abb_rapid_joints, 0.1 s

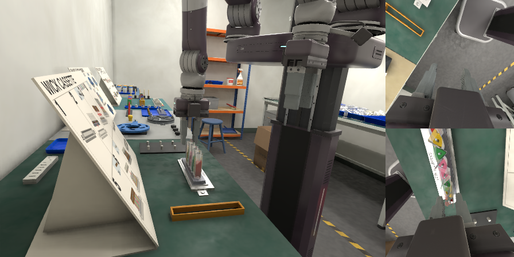R joints -21 67 7 112 1 -6 -47, 358 -75 84, 0 0 -100, 93 -38 0, 25. L joints 1 0 57 119 -1 4 -85, 267 192 232, 0 0 -100, -100 -8 0, 50. Torso joints 886. Base. Camera 746 456 284, -58 -78 -24, -81 59 6
T_ROB_R: MoveAbsJ [-21.0,67.2,6.8,111.5,0.6,-5.7,-47.4], vmax, fine, tool0;
T_ROB_R: g_MoveTo 24.8;
T_ROB_L: MoveAbsJ [0.7,0.3,57.2,118.8,-1.1,3.5,-84.9], vmax, fine, tool0;
T_ROB_L: g_MoveTo 50.2;
Set_torso [885.9];
Set_base [0.0,0.0,0.0];

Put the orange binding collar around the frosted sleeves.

T_ROB_R: MoveAbsJ [-21.0,66.9,6.8,111.8,0.5,-5.6,-47.4], vmax, fine, tool0;
T_ROB_L: MoveAbsJ [0.4,1.1,57.3,117.9,-0.7,3.5,-84.0], vmax, fine, tool0;
